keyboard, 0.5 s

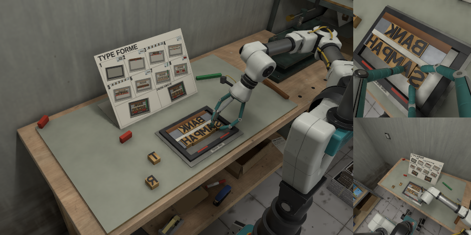R 201 804 862, -44 89 -12, 64 41 65, 41, tips 0 -26 200, 24 13 200, -24 13 200. Base. Camera 854, 4 67 74, 100 -5 0

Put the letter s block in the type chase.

> a4 f2 s2 x15 middle 1 0 0
